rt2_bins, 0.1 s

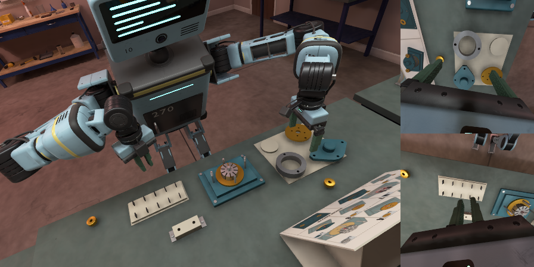R 378 -175 173, 0 0 -100, -38 93 0, 16. L 506 314 157, 0 0 -100, -98 18 0, 110. Base. Camera 883 -104 676, -72 18 -67, 37 91 -16

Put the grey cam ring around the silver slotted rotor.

0 128 128 128 128 128 128 217 128 124 118 128 128 130 0 128 128 128
